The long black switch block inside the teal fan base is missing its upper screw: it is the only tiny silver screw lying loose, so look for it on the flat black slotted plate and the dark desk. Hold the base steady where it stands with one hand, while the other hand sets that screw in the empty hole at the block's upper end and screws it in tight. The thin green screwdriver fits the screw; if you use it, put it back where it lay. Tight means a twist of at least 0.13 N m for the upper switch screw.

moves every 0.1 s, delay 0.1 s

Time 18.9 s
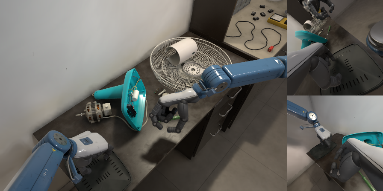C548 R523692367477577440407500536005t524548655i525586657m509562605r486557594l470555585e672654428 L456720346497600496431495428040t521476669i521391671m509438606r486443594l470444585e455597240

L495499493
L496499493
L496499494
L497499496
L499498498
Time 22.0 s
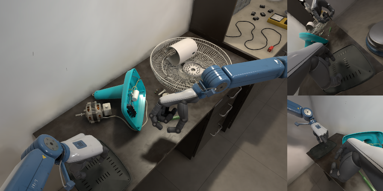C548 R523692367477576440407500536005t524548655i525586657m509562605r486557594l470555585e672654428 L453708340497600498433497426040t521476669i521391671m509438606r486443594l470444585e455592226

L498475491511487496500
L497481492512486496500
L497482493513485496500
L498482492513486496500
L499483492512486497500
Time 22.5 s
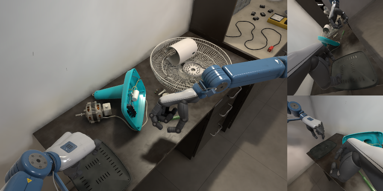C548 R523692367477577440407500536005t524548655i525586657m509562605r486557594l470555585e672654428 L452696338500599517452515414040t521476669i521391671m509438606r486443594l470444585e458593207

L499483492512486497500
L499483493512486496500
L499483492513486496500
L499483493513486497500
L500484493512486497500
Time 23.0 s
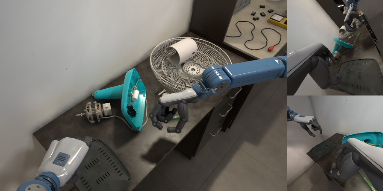C548 R523692367477577440407500536005t524548655i525586657m509562605r486557594l470555585e672654428 L451687335498592538477537410040t521476669i521391671m509438606r486443594l470444585e464598187

L500486495510488497500
L500489496508491498500
L501491497507493498500
L501492497506493498500
L501493497505495499500
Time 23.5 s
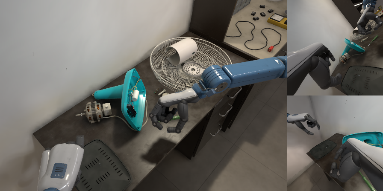C548 R523692367477577440407500536005t524548655i525586657m509562605r486557594l470555585e672654428 L449680333493585552497552415040t521476669i521391671m509438606r486443594l470444585e470605175

L501494498504496499500
L501496498503496498500
L501495499503496498500
L501495499503497499500
L501495499503497499500
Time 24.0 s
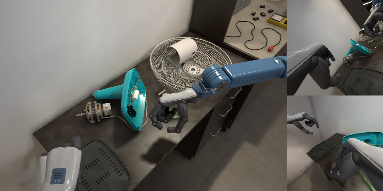C548 R523692367477577440407500536005t524548655i525586657m509562605r486557594l470555585e672654428 L449677332491581558506558419040t521476669i521391671m509438606r486443594l470444585e475611169

L501495499504497499500
L501496498504496498500
L500496498503496498500
L500495498503496498500
L501495498504496498500
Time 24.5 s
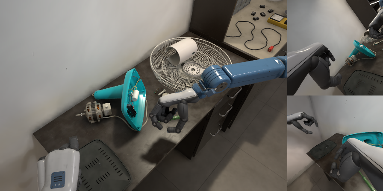C548 R523692367477577440407500536005t524548655i525586657m509562605r486557594l470555585e672654428 L448676331489578561513562423040t521476669i521391671m509438606r486443594l470444585e477616166

L501497497503496497500
L500497498503496497500e507519497
L500496498504496497500
L501497497504496497500
L499495496505495496500e509518495
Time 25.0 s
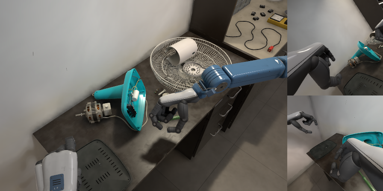C548 R523692367477577440407500536005t524548655i525586657m509562605r486557594l470555585e672654428 L448674330489575565522566428040t521476669i521391671m509438606r486443594l470444585e482626162

L499495496505494495500e509518495
L499495495505493494500e511520495
L499495495506492492500e513524496
L497495493508491490500e517528495
R494501499502497501500 L497496492509491489500
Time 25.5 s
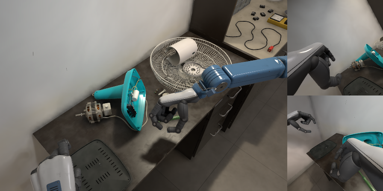C548 R523692367477577440407500536005t524548655i525586657m509562605r486557594l470555585e672654428 L446671328489569571539569439040t521476669i521391671m509438606r486443594l470444585e490636159

R482502496505491501500 L496496491509490488500
R474504493506488502500 L496497492508490487500
R472504493506487502500 L495497492508491486500
R474504493506487502500 L496497492509491486500
R474503494507487502500 L498497492509491486500
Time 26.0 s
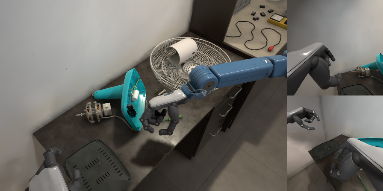C548 R512694364486581443402495518005t524548655i525586657m509562605r486557594l470555585e655654428 L443669323492559580564564459040t521476669i521391671m509438606r486443594l470444585e501650156

R474503494507487502500 L498498492508492486500
R474503493506487502500 L497498492508492486500
R474504493506487503500 L496499492508492485500
R473504493506488503500 L496499492508492485500
R474504493507488503500 L496498492508492486500e512517503
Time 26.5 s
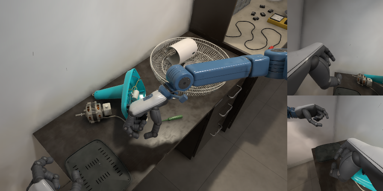C548 R498698361496587450401491492005t524548655i525586657m509562605r486557594l470556585e634653426 L441669319494548588585549480040t521476669i521391671m509438606r486443594l470444585e510660156

R474504492507487502500e460495492 L497498492508491486500e512516504
R474503493506487502500e459494490 L497498492508491486500e512517505
R473503493506487502500 L497498492508492485500e512517506
R474505493507487502500 L497498492508492485500e512516506
R474505492507487503500 L497498493508492486500e511515507
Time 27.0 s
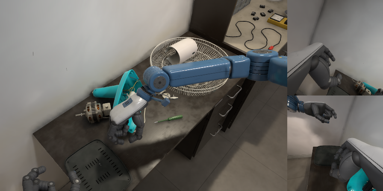C548 R484701357504592461406490466005t524548655i525586657m509562605r486557594l470556585e613650420 L438668315491535593597525500040t521476669i521391671m509438606r486443594l470444585e517669157

R475507492506488503500 L497498493508492486500e511516508
R475512490506488502500 L497498492508492486500e510516508
R476516490507488502500 L497498492507492485500e510515508
R477519489506489503500 L497499492507492485500e509515510
R479522489506489503500 L498498493508492486500e508514510
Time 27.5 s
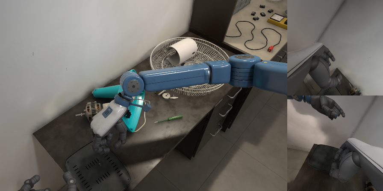C548 R470708352509596473418492444005t524548655i525586657m509562605r486557594l470556585e593649408 L435667311485524596599496516040t521476669i521391671m509438606r486443594l470444585e524677161

R480524489506490502500 L498498493508492486500e507514510
R485520492504493502500 L497497493508492486500
R494518497 L497497493508492485500
R501512500501500501500 L499498495506494489500
hold
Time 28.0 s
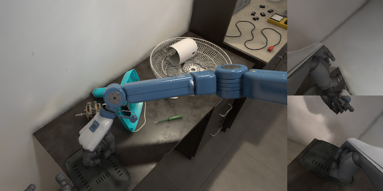C548 R462720349510597479426493433005t524548655i525586657m509562605r486557594l470556585e584652398 L433666307476514596590467528040t521476669i521391671m509438606r486443594l470444585e529684166

R502499500
hold
hold
hold
hold
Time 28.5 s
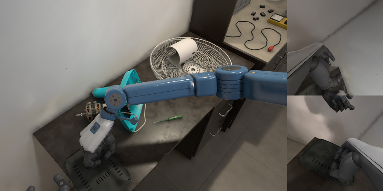C548 R462720349509597480426493433005t524548655i525586657m509562605r486557594l470556585e584652398 L433666306475514596589465528040t521476669i521391671m509438606r486443594l470444585e529685166

R502497500 L502498500
hold
L502498500
R502498500
hold
R500500499500498500500
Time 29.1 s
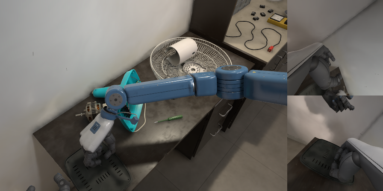C548 R462720349509597480426493433005t524548655i525586657m509562605r486557594l470556585e585652398 L433666306475514596589465528040t521476669i521391671m509438606r486443594l470444585e529685166

R493507495500492500500
R488511492500488501500
R491510493501492500500
R498506498501497500500
R502504501
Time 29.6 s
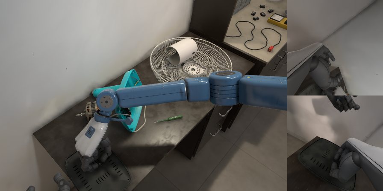C548 R459724346512597481434493425005t524548655i525586657m509562605r486557594l470556585e576651389 L433666306475514596589465529040t521476669i521391671m509438606r486443594l470444585e529685166

R503504501
hold
L501499500
hold
hold
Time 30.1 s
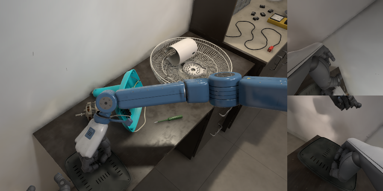C548 R459725347512598481435493424004t525548654i525586657m509562605r486557594l470556585e576651389 L433666306475514596589465528040t521476669i521391671m509438606r486443594l470444585e529685166

R502500500
R502499500
Rt499499501
hold
hold
R501499500t500503501i501497500
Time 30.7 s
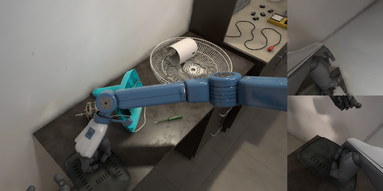C548 R459725347512598481435493425004t524548654i525586657m509562605r486557594l470556585e576652389 L433666306475514596589465528040t521476669i521391671m509438606r486443594l470444585e529685166

Rt500504500i501495500
R501499499t500504500
Rt500504500i500495500
Ri500495500
Rt500503500i500495500
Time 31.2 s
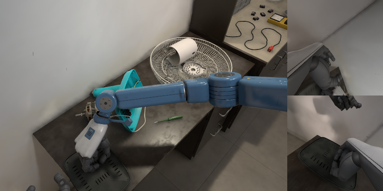C548 R459725347512598481435493425000t524553655i526580657m509562605r486557594l470556585e576652389 L433666307475514596589465528040t521476669i521391671m509438606r486443594l470444585e529685166

Rt500503500i501495500m499500500
Rt500504500
Rt500504500
Rt500500499i500499499m500500499r500500499l500500499
Rm500500498r500500498l500500498
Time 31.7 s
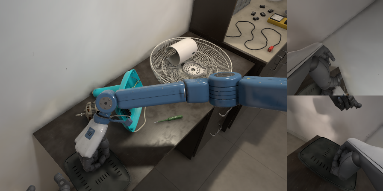C548 R459725347512598481435493425000t524556655i527576657m509562605r486557594l470556585e576652389 L433666307475514596589465528040t521476669i521391671m509438606r486443594l470444585e529685166

Rm500500497r500500497
Rl500500498
hold
hold
hold
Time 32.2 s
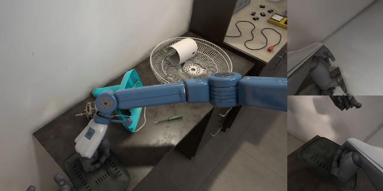C548 R459725347512598481435493425000t524555654i527575657m509562602r486557591l469556582e576652389 L433666307475514596589465528040t521476669i521391671m509438606r486443594l470444585e529685166

hold
hold
hold
hold
hold
hold
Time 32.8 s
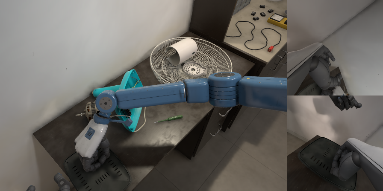C548 R459725347512598481435493425000t524555654i527575657m509562602r486557591l469556582e576652389 L433666307475514596589465528040t521476669i521391671m509438606r486443594l470444585e529685166

hold
hold
R502498500
R502497500
Rm500500499r500501499l501500499
R501496500
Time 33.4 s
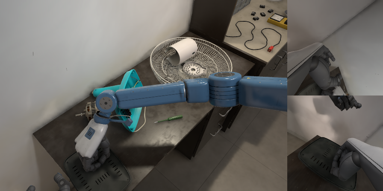C548 R459725347512598481435493425000t524554654i527575657m509562602r486557591l470556582e576652389 L433666307475514596589465528040t521476669i521391671m509438606r486443594l470444585e529685166

R501495500
R501493500
R502492500
R502490500
R502489500
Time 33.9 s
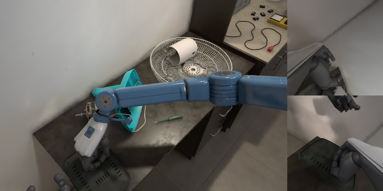C548 R459723347512598481435493425000t524554654i527575657m509562602r486558590l470556581e576651390 L433666307475514596589465528040t521476669i521391671m509438606r486443594l470444585e529685166

R501492500
hold
hold
hold
hold
Lt500502501i500498502m500500501
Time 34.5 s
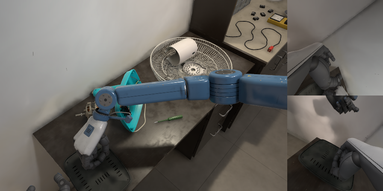C548 R459721347512598481435493425000t524554654i527575657m509562602r486558590l470556581e577650391 L433666307475514596589465528040t521476669i521391671m509438606r486443594l470444585e529685166

Lt501510505i502490506m499499516
Lt502521508i505475508m498487544
Lt499529506i508470505m499447565
Lt499523502i509477501m501418553
Lt502518499i507490500m502428526
Lt500510498i505493499m502466503
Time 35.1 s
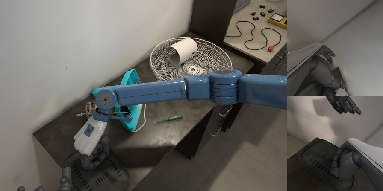C548 R459721347512598481435493425000t524554654i527575657m509562602r486558590l470556581e577650391 L433666307475514596589465528121t521507677i530356678m508374678r486443594l470444585e529685166

Li502496499m501488499
hold
hold
R507477501e503490511 Lt500493501i500504501m500503500
R512455503500501500500e510483523 Lt500489501i500508501m500507500
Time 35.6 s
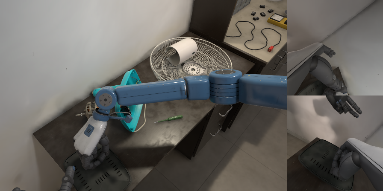C548 R459721347512598481435493425000t524554654i527575657m509562602r486558590l470556581e577650391 L433666307475514596589465528136t522515675i534351677m509351678r486443594l470444585e529685166

R516445507499503501500e517482529 Lt500487501i500510501m500510500
R520451508498506501500 Lt499489500i500510500m500511500
R522463511498512501500 Lt499490500i500510500m500511500
R523474512497516502500 Lt500490500i500510500m500511500
R523483512496518502500 Lt500489500i500510500m500511500
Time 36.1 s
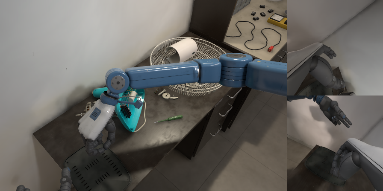C548 R468697351507598480425491434000t524554654i527575657m509562601r486558590l470556581e593643411 L433666306475514596589465528108t521497676i533368678m509367678r486443594l470444585e529684166

R523487512496518502500 Lt500489500i500510500m500511500
R522489511496518503500 Lt500489500i500511500m500511500
R523490511497518503500e537501520 Lt500489500i500511500m500511500
R523490510497517503500 Lt500490500i500511500m500511500
R522489510497517503500 Lt500491500i500511500m500511500
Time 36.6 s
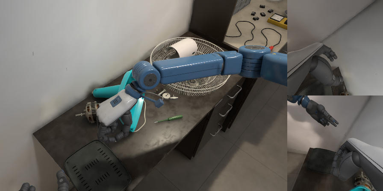C548 R478690357493596474408484464000t524554654i527575657m509562601r486558590l470556581e614644423 L433666307475514596589465528074t521480676i533385678m509385678r486443594l470444585e529685166

R522490510497517502500 Lt500491500i500511500m500511500
R522490510497518502500 Lt500499500i500502500m500501500r500500499l500500499
R522490510497518503500 Lt501488499i500507499m500506499r500499497l500500497
R522490509497517503500 Lt500501500i500503500m500502500r500499500l501500500
R521492510497517502500 Lt500498500i500503500m500504500r500500501l501500501
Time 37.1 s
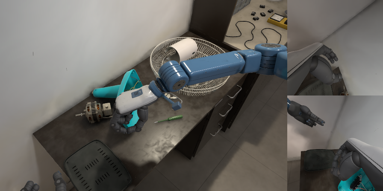C548 R487685362480594473403478494000t524554654i527575657m509562601r486558590l470556581e629648427 L433666307475514596589465528055t521471676i533395678m509394678r486443593l469444584e529685166

R519493511497517502500 Lt500494499i500505499m500504499r500501500l501500500
R517495512498518502500 Lt500500501i500499500m500501500r500500501l500500501
R515496512498518502500 Li500499500
R514498512498518502500e513516492 Lt500504501m500498501l500500501
R512500514498517502500
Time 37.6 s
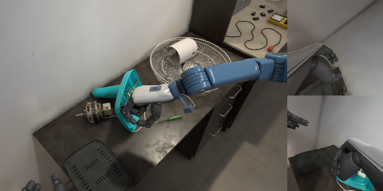C548 R496681369466591477409473530000t524554654i527575657m509562601r486558590l470556581e644659424 L433666307475514596589465528049t521468677i533398678m509399677r486443594l470444585e529684166

R510501515498518502500
R509502515498518502500
R508503516498518502500
R507504517498518502500 L503500501
R505506517498518502500e497517487 L514508510e506510509
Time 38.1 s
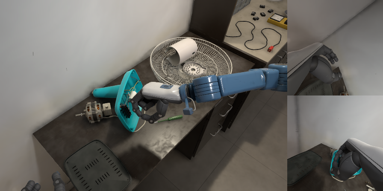C548 R500681377456588484423471557000t524554654i527575657m509562601r486558590l470556581e648667420 L433666307475514596589465528049t521469677i533398678m509398678r486443594l470444585e529684166

R504507517498518502500e494516487 L527516519e515520518
R503507518498519502500e492517485 L533520524
R504507518498519502500e490517484 L534520524
R503507517498518502500 L533520523
R503508516498518501500 L533521523
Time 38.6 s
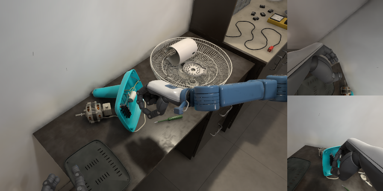C548 R501684389447585497451472582000t524554654i527575657m509562601r486558590l470556581e646677411 L447675317475514596589466529049t522469677i533398678m509398678r486443594l470444585e542697177

R503507517498519501500 L533520525e527520525
R503507517498519502500 L532519526e526518525
R502507517498518502500 L531517527e526517527
R502508517498518501500 L531516529e525516529
R502507517498519501500 L529513532e523515532
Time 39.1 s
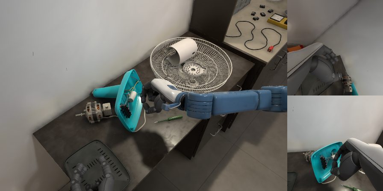C548 R502687399444582511482475595000t524554654i527575657m509562601r486558590l470556581e640684403 L463686331475514596589466529049t522469677i533398678m509398678r486443594l470444585e557707192

R502506515498518502500 L528510534e521514535
R501504509499511501500 L527508536e519512536
R500502503500504499500 L526507536e515510535
L525505537e500506529
L524505537e486504524
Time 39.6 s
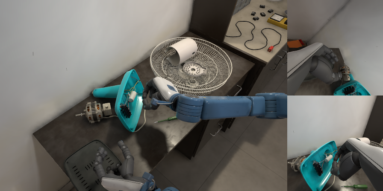C548 R503689405446582520502478597000t524554654i527575657m509562601r486558590l470556581e635687398 L477692351475514596589466529049t522469677i533398678m509398678r486443594l470444585e566713209

L524505537e481503523
L524507536e479502522
L523511535e489502524
L520517532e503503525
R501499499 L517525529e512503522
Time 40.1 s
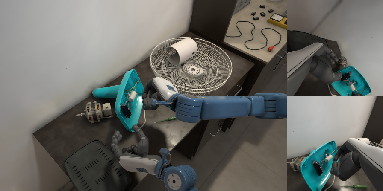C548 R502690405446582520502478597000t524554654i527575657m509562601r486558590l470556581e635687398 L489697371474514596589466529049t522469677i533398678m509398678r486443594l470444585e562714222

L513529523e512502517
L508521512
hold
hold
hold
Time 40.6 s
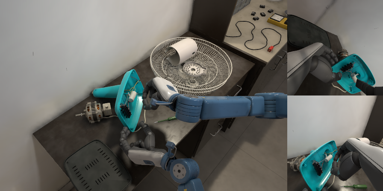C548 R503690405446582520502478597000t524554654i527575657m509562601r486558590l470556581e635687398 L493706379475514596590466528049t522469677i533398678m509398678r486443594l470444585e566715227

hold
hold
R500499499 L499499499
R499499499 L498499498
hold
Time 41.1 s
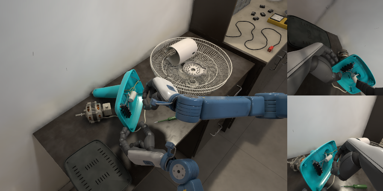C548 R502690405446582520502478597000t524554654i527575657m509562601r486558590l470556581e635687398 L493706379475514596589466528049t522469677i533398678m509398678r486443594l470444585e566715226

L500499499
hold
hold
L491499499499504500500
L482500499498507500500
L476500499498509501500
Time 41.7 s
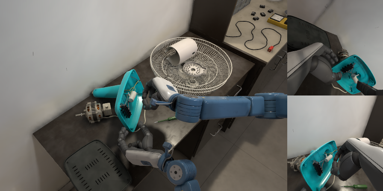C548 R502690405446582520502478597000t524554654i527575657m509562601r486558590l470556581e635687398 L490706379478515596590466526049t522469677i533398678m509398678r486443594l470444585e563715225

L479500502498508501500e455492491
L486500508498505501500
R501499499 L493501515
L497503519499501500500
L498502521
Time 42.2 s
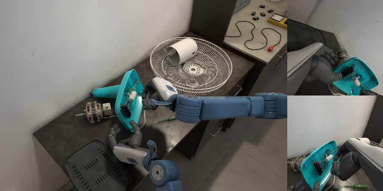C548 R502690405446582520502478597000t524554654i527575657m509562601r486558590l470556581e635687398 L482708385488517598593467517049t522469677i533398678m509398678r486443594l470444585e547712226

L498502520
L499502518e496499520
L500501510
L501499503
hold
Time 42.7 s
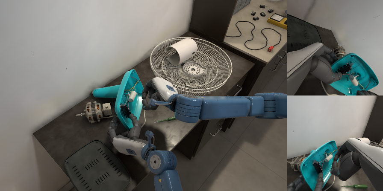C548 R502690405446582520502478597000t524554654i527575657m509562601r486558590l470556581e635687398 L481709393488517598593467518049t522469677i533398678m509398678r486443594l470444585e546712233

L501499499
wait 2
L497500499t500495500i500503500m500503500
L494501498t500492500i500507500m500507500
L495501498t500489500i500510500m500510500
Lt500495500i500511500m500511500
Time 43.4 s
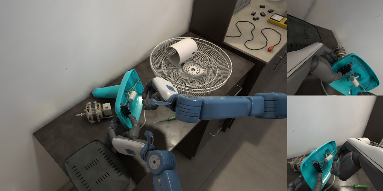C548 R502690405446582520502478597000t524554654i527575657m509562601r486558590l470556581e635687398 L480709392488518598593467518040t522464677i533403678m509403678r486443594l470444585e545712233

Lt500495500i500505500m500505500
Lt500498499i501500500m500500499
Lt500493498i500501499m500501499r500500498l500500499
Lt501490498i500504499m500504499r500500496l500500496
Lt501487497i499506499m500506499r500500496l501499496
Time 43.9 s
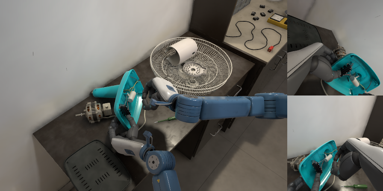C548 R502690405446582520502478597000t524554654i527575657m509562601r486558590l470556581e635687398 L480710392488518598593467518026t521458676i534410678m509410677r486443593l470444584e545712233

Lt501489497r500500496l501499496
Lt500494498m500502499r500500496l501499496
Lt500493498r500500496
Lt501493498r500499496l500499497
Lt501492498i499503499m500503499r500499496l500499497
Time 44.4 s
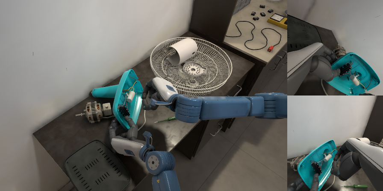C548 R502690405446582520502478597000t524554654i527575657m509562601r486558590l470556581e635687398 L480710392488518598593467517017t522452675i533413677m509413677r486443587l470443578e544712233

Lt501491498r500499496l500499497
Li499504499r499499496l500499497
hold
Lr499498498l500499498
hold
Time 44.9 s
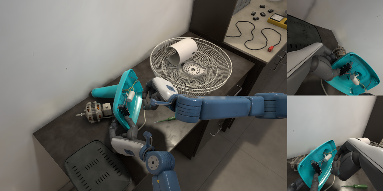C548 R502690405446582520502478597000t524554654i527575657m509562601r486558590l470556581e635687398 L480710392488517598593467517017t522451675i533413677m509413677r485441580l469441573e544712233

Lr500498499
Lr500498499
hold
Lr500499499l500500499
hold
hold
hold
Ll500500501
hold
hold
hold
hold
hold
Ll501500500
hold
hold
hold
hold
hold
hold
hold
hold
hold
hold
hold
hold
hold
hold
hold
hold
hold
hold
hold
hold
hold
hold
hold
hold
hold
hold
hold
hold
hold
hold
hold
hold
hold
hold
hold
hold
hold
hold
hold
hold
hold
hold
hold
Lr501500500
hold
hold
hold
Lr499500500
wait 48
R490501495500502500500
R480502491500504501500
